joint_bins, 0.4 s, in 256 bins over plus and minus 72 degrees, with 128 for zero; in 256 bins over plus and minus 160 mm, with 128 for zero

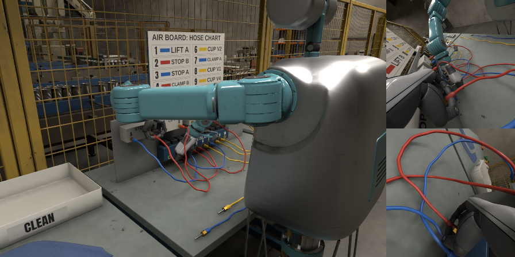R joints 80 12 -104 69 76 -37 -30, 554 -1 35, 35 -20 -91, 8 98 -19, 1, tips 18 35 105, 19 58 107, 6 45 63. L joints 89 32 -90 66 120 -66 -65, 550 143 176, 2 0 -100, 1 100 0, 1, tips 18 -35 106, 18 -59 107, 6 -45 62. Torso joints 381. Base. Camera -265 741 541, 68 -67 -30, -70 -71 0

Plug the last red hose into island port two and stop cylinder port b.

132 129 126 130 132 131 120 1 128 126 128 128 130 129 128 128 128 129 125 129 123 129 126 126 0 128 131 129 127 126 130 128 128 128 127 128 128 128
